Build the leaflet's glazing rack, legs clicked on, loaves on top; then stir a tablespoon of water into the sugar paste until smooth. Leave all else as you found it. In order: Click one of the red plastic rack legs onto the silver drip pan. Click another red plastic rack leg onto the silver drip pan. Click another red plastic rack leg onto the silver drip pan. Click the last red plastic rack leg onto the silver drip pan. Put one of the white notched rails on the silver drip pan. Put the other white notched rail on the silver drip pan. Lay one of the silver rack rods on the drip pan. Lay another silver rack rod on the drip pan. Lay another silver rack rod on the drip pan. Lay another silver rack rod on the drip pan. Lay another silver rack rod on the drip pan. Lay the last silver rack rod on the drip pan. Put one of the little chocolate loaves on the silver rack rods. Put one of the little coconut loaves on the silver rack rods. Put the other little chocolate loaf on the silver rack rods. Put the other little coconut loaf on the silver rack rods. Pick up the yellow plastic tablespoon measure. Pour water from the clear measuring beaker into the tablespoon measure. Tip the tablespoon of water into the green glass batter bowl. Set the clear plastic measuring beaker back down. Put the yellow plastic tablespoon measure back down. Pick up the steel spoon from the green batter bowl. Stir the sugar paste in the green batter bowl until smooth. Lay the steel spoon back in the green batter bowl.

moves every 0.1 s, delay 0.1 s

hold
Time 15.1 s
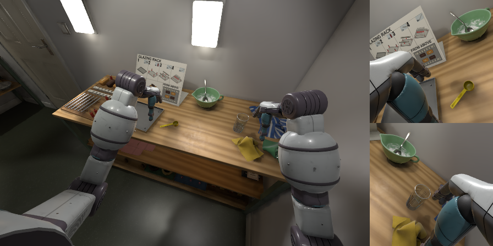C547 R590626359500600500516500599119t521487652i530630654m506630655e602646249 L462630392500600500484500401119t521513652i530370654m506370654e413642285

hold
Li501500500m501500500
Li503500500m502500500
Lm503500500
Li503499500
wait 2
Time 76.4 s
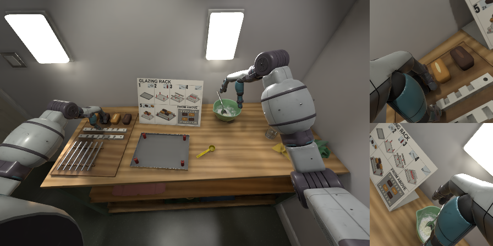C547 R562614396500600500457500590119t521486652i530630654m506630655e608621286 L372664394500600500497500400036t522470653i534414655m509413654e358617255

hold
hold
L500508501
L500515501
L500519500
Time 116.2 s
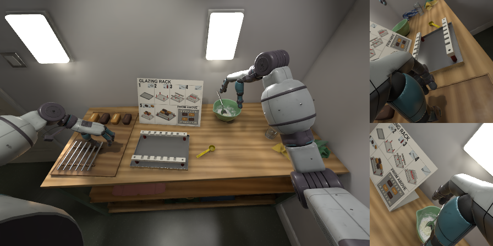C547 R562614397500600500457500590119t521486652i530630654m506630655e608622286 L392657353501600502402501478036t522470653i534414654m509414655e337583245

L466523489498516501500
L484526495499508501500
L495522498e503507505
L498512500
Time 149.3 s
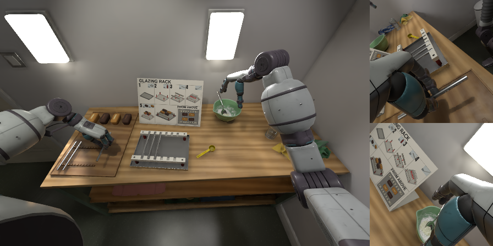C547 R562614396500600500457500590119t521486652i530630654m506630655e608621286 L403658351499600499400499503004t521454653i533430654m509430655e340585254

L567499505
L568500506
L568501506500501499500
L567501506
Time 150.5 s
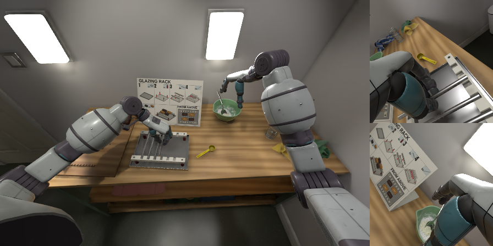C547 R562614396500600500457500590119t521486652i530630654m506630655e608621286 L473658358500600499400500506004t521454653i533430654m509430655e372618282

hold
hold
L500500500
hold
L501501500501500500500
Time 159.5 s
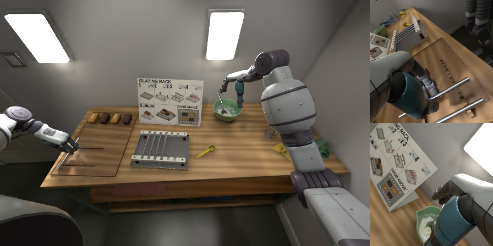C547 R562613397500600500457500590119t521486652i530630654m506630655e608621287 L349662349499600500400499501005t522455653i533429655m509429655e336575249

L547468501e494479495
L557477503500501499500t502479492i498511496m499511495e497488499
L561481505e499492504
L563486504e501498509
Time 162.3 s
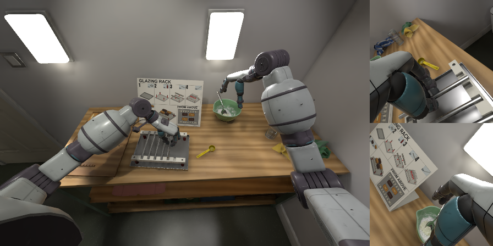C547 R562613396500600500457500590119t521486652i530630654m506630655e608621286 L482659357500600500400500506004t522454653i534430654m510430655e378622285

L500508501505499500500
L501510502507499500500
L501509502507500499500
L500509501
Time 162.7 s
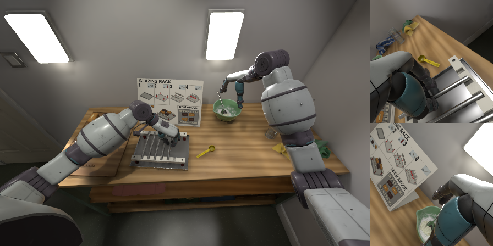C547 R562613396500600500457500590119t521486652i530630654m506630655e608622286 L482663359501600509400500505004t522454653i534430654m510430655e377623282

L499509500
L499506498
L500503495
L500503496498500501500
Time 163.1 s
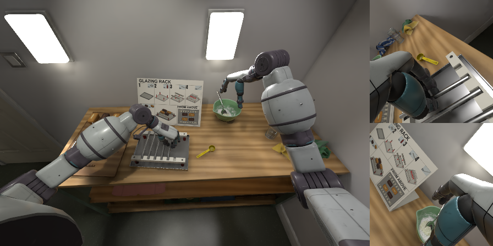C547 R562614396500600500457500590119t521486652i530630654m506630655e608621286 L482665358501600510400501505004t522454653i534430654m510430655e376624281

L500504499495500501500
L501505502493500500500
L501505503493500500500
L501503502
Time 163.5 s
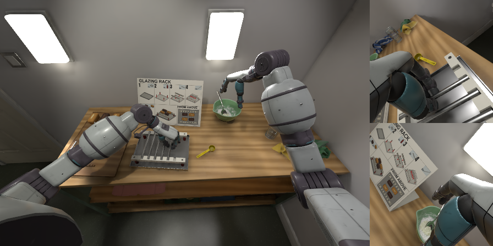C547 R562614396500600500457500590119t521486652i530630654m506630655e608621286 L482667357501600502400501505004t522454653i534430654m510430655e378624282

hold
hold
Lt501490497i499505498m499506497
Lt501500500i500501500m500501500
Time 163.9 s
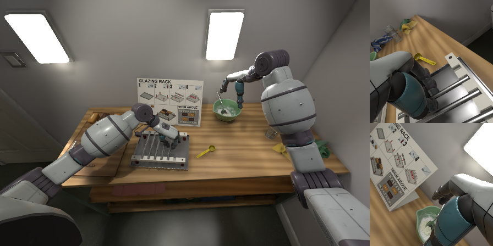C547 R562614396500600500457500590119t521486652i530630654m506630655e608622286 L482667358500600500400500505004t522454653i534430654m510430655e379624284

Lt500501500i500499500m500499500
Li500499500
Lt500500499i500499500m500499500
Li500498500m500498500
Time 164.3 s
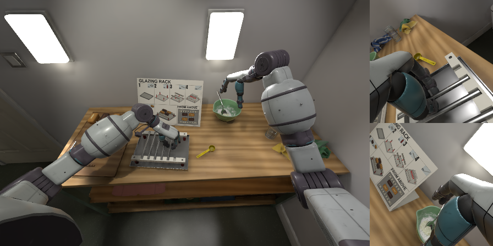C547 R562614396500600500457500590119t521486652i530630654m506630655e608622286 L482667358500600500400500505008t522457653i534429654m510429655e379624284

Lt500504500i500495500m500494500
Lt500506501i500495500m500494500
Li500496500
hold
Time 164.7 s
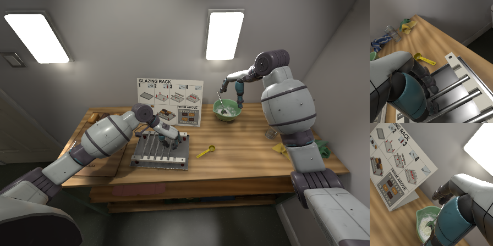C547 R562613396500600500457500590119t521486652i530630654m506630655e608621286 L482667358500600500400500505017t522461653i534424654m510423655e379625284

Lt500503500
hold
Lt500503500
Lt499504501
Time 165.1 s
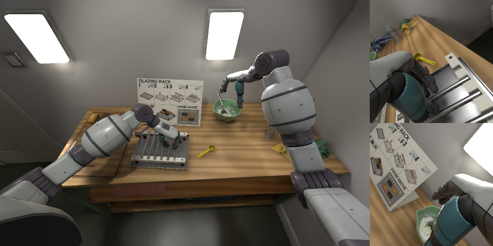C547 R562614396500600500457500590119t521486652i530630654m506630655e608621286 L482667358500600500400500505018t522461653i534423654m510422655e379624284

hold
hold
L498493501
L496480501t500504501
L483470500
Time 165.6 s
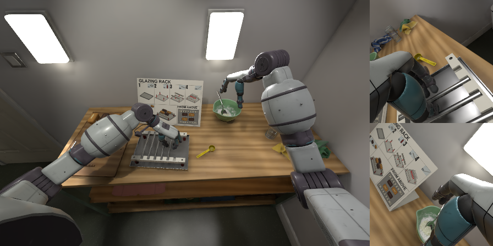C547 R562614396500600500457500590119t521486652i530630654m506630655e608622286 L482665358500600500400500505020t521463653i534423654m510422655e379624284

L462469497499499500500t500501500
L445472496499499500500t500497499
L438476497
L437481498
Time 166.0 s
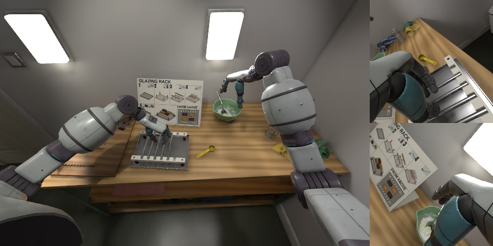C547 R562613396500600500457500590119t521486652i530630654m506630655e608622286 L463652357500600501400500504020t521463653i534423654m510422655e364612279

L438485497t500499500
L438488497
L437490496
L436493496499499500500
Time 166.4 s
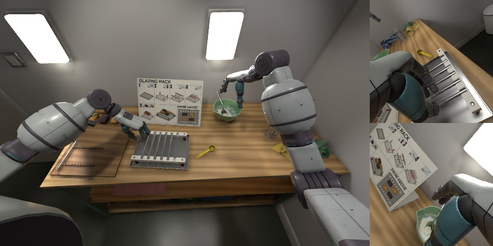C547 R562614396500600500457500590119t521486652i530630654m506630655e608622286 L437646355500600500400500504019t521462653i534423654m510422655e349598267

L436495497
L436498497
L436500497500500501500e481466478
L436503495
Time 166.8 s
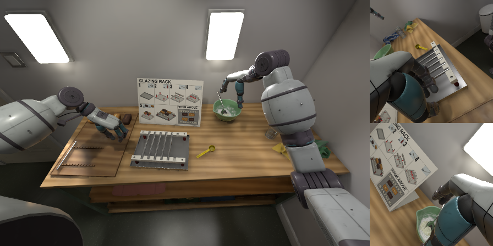C547 R562613396500600500457500590119t521486652i530630654m506630655e608622286 L413645354501600500400501504019t521462653i534423654m510422655e342586260

L438505493
L439506492e492488479
L438506494499499501500e497503481
L437507496
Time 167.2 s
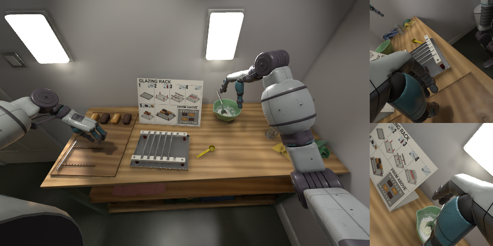C547 R562614396500600500457500590119t521486652i530630654m506630655e608622286 L384647351501600500400501503019t521462653i534423654m510422655e336576249

L435508497
L435510497e499498495
L436513497e500499500
L439518497e501500505
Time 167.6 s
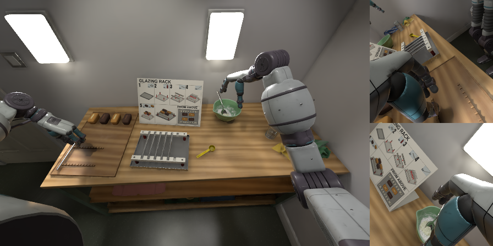C547 R562614396500600500457500590119t521486652i530630654m506630655e608621286 L357651349501600500400501503019t521462653i534423654m510422655e336577246

L443526497500499501500
L454532499
L473533500
L489528501
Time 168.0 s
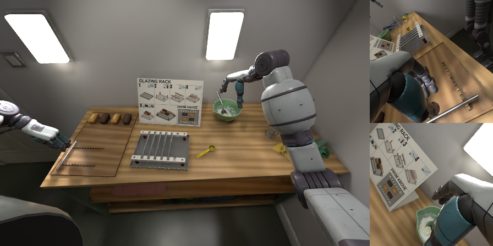C547 R562613396500600500457500590119t521486652i530630654m506630655e608622286 L339661348502600501400502502019t521462653i534423654m510422655e337580249

L498519501
L501509500
L501504500
hold
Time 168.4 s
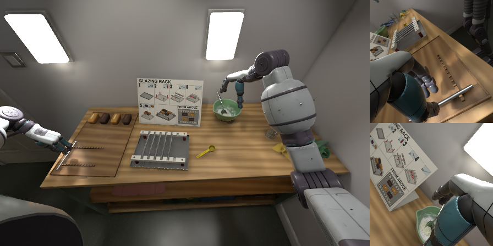C547 R562614396500600500457500590119t521486652i530630654m506630655e608621286 L337667348501600500400501502019t521462653i534423654m510422655e339585251

L500501500
hold
L500503500
L500510500
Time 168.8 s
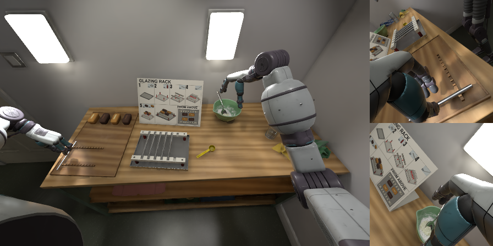C547 R562614396500600500457500590119t521486652i530630654m506630655e608621286 L337668348500600500400500502019t521462653i534423654m510422655e339586251

L500517500
L499520500
L499519500
L500513500
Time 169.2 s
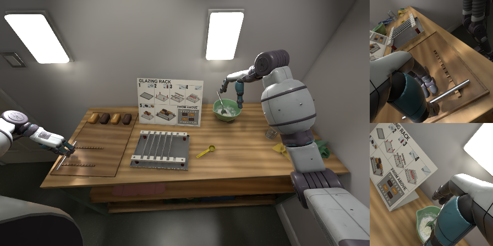C547 R562614396500600500457500590119t521486652i530630654m506630655e608622286 L337675348501600500400501502019t521462653i534423654m510422655e342591253

L500507500
hold
hold
hold
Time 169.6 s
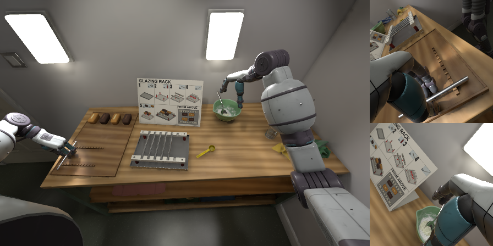C547 R562614396500600500457500590119t521486652i530630654m506630655e608621286 L337677349500600500400500502019t521461653i534423654m510422655e342592253

hold
Lt500498500i500502500m499504499
Lt500496500i500505500m499506499
Lm500506500
Lt500496500i500505500m500504500
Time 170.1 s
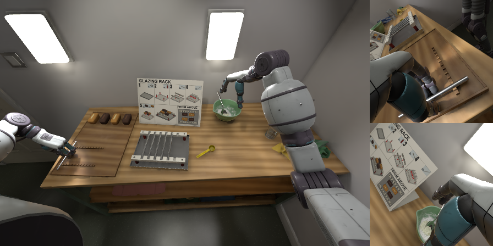C547 R562614396500600500457500590119t521486652i530630654m506630655e608622286 L337677348500600500400500502014t521460653i534426655m509426654e342592253

L501498500t500495500i500503500m500499500
L501485500t500495500i499500500e494487498
L503469500t500495500i500499500
L511452501t501495498i499504499m500504499
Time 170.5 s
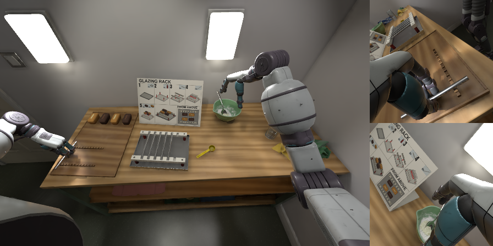C547 R562613396500600500457500590119t521486652i530630654m506630655e608621286 L338671349500600500400500502008t521455654i534427655m509426654e340587251

L525451500t501488495i499509497m500508497
L542458502500501500500t502481493i498513496m499512496
L555471503t502484494
L561482504t499508503i501498501m500497502e498495498
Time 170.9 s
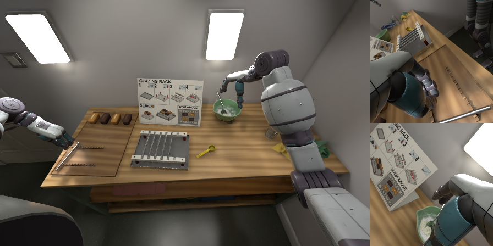C547 R562614397500600500457500590119t521486652i530630654m506630655e608622287 L350655350499600501400499503000t522446650i533434653m508434652e336578248

L562488504t499506503i501501501m501499502e500499502
L561489504t499504503m501500502e501501505
L560489503t500499501i500503501m500503501e502503508
L560491502500501498500t501499500i499501500m500501500e503505509
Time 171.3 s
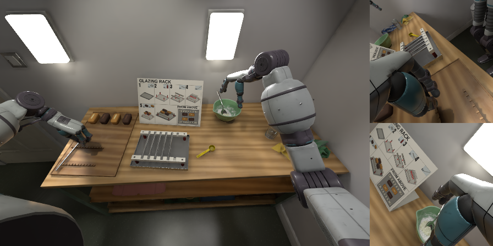C547 R562614397500600500457500590119t521486652i530630654m506630655e608622286 L379649351499600500400499503000t521451653i534435655m509434654e336576249

L562492502t501489497i498505498m499504498e505510511
L564494502t502481493i498509496m499508496
L565496503t503479492i498510496m499510496
L566498504t503481492i498510496m499509496
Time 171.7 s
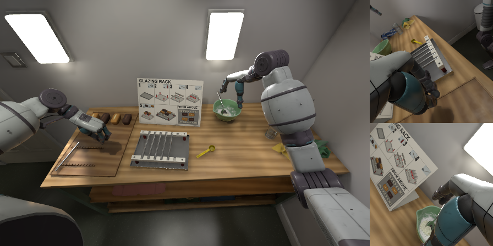C547 R562614396500600500457500590119t521486652i530630654m506630655e608621286 L401646351499600500400499504000t521447652i534436654m508436653e338579253

L567501504
L567503503
L567502504500501499500
L566503504
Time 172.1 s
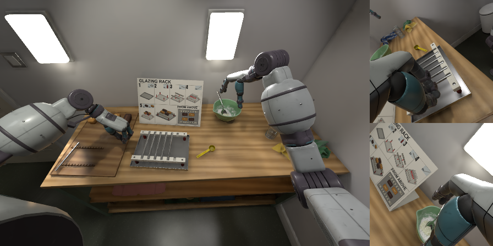C547 R562614396500600500457500590119t521486652i530630654m506630655e608621286 L432647353500600499400500504000t521446652i534437654m508437653e348597265

L565504504
L565506502
L564507502
L562511504
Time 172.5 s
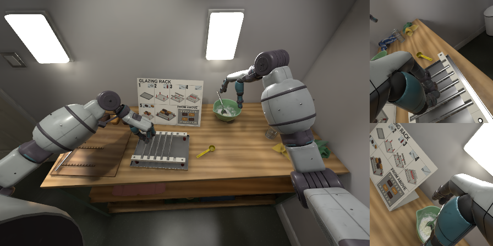C547 R562614396500600500457500590119t521486652i530630654m506630655e608621286 L456649354500600499400500504000t521446652i534437654m508437653e358608274

L560514506501501500500
L559515505
L554514503
L542512501501500499500
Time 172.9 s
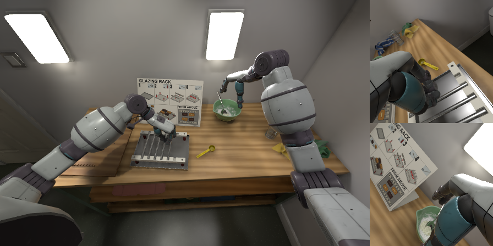C547 R562614396500600500457500590119t521486652i530630654m506630655e608621286 L481654357499600499400499505000t521446652i534437654m508437653e375620285

L527510500
L512509501
L504507500
L500504500
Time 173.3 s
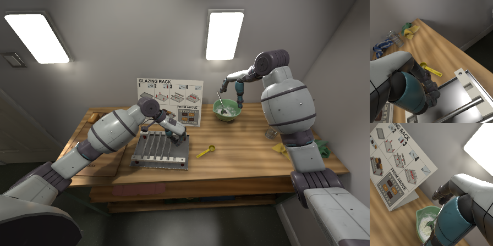C547 R562614396500600500457500590119t521486652i530630654m506630655e608621286 L491659357500600500400500506000t521446652i534437654m508437653e384625289

hold
hold
hold
L490494500t502484493i497508496m500507496
L478488500t501494497i499501499m501500498
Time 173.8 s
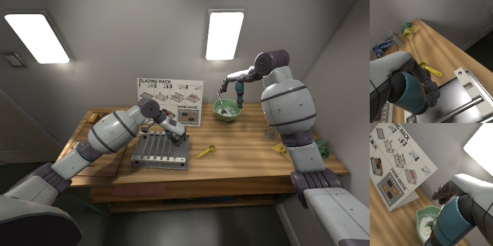C547 R562614396500600500457500590119t521486652i530630654m506630655e608621286 L491659357500600500400500506000t521446652i534437654m508437653e384625289

L459485499t500508500i501490501m501490500
L445487497t500515501i501486501m501486501
L438488496
L437489495499499500500i499494500
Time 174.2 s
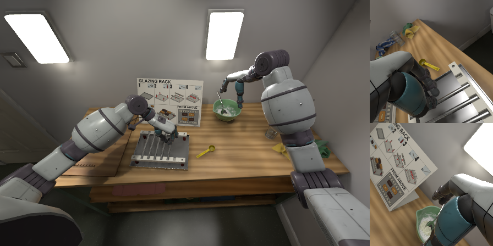C547 R562614396500600500457500590119t521486652i530630654m506630655e608622286 L476654356500600501400500505003t521452652i534429654m509429653e373619283

L438489494
L438488495e464470472
L439490497
L439494499
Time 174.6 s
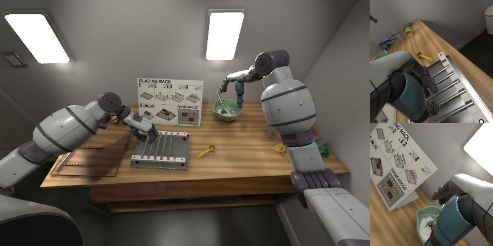C547 R562614396500600500457500590119t521486652i530630654m506630655e608622286 L450649354501600500400501504018t521461653i533423655m509423654e356606272

L438497499
L438498498500499501500
L438499498
L437500497
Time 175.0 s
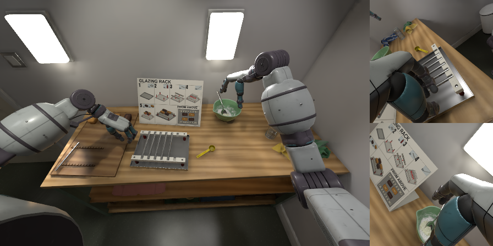C547 R562614396500600500457500590119t521486652i530630654m506630655e608622286 L421647353500600501400500504018t521461653i533423655m509423654e342589259

L436501496
L436502496
L437504497499499500500
L437506499
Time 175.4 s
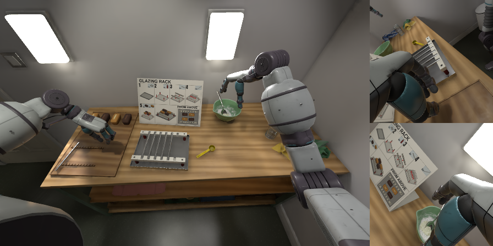C547 R562614396500600500457500590119t521486652i530630654m506630655e608622286 L398647352501600501400500504018t521461653i533423655m509423654e337578253

L437508499
L437510498e498496495
L436514497e499498497
L436517498e501502501
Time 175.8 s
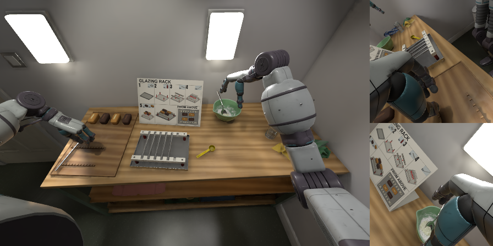C547 R562614396500600500457500590119t521486652i530630654m506630655e608622286 L372650351502600500400502503018t521461653i533423655m509423654e335575248

L441524497499499502500e503508504
L448528496e505513505
L465530496e506516505
L484528498e506515505
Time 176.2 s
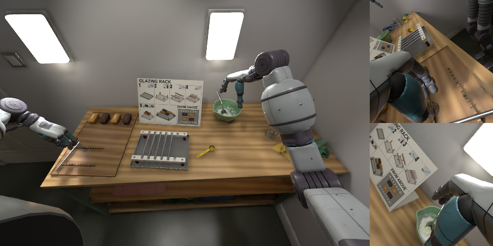C547 R562614397500600500457500590119t521486652i530630654m506630655e608622286 L345660349501600500400501502018t521461653i533423654m509423654e337580250

L496521499
L500511499
L501505499500500501500
hold
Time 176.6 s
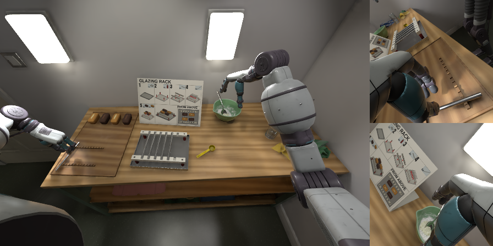C547 R562614397500600500457500590119t521486652i530630654m506630655e608621286 L342667349500600500400500502018t521461653i533423654m509423654e338583251

hold
hold
L498504499500504500500
L495508497500509500500
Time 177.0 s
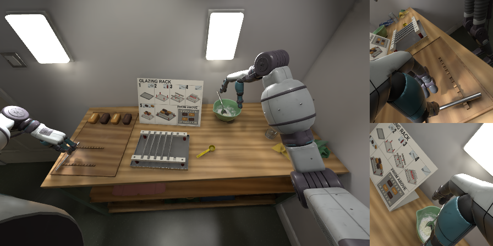C547 R562614397500600500457500590119t521486652i530630654m506630655e608621286 L342668349500600500400500502018t521461653i533423654m509423654e338583251

L494512497500511500500
L493514498500509500500
L496517499500505500500
L498518499
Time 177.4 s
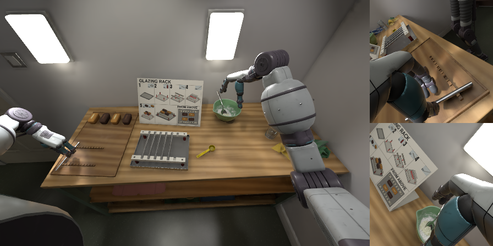C547 R562614397500600500457500590119t521486652i530630654m506630655e608621286 L340674348501600500401501516018t521461653i533423654m509423654e341589255

L500514499
L500508499
L500504499
hold
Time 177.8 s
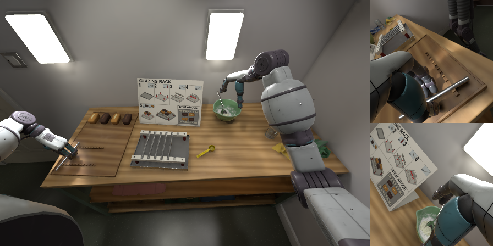C547 R562614397500600500457500590119t521486652i530630654m506630655e608621287 L339677348500600500401500516018t521461653i533423654m509423654e342591256

Lt500501501i501499500
hold
Lt500500501i501501500m500501500
L500504500t500496500i500504500m500504500
Lt500495500
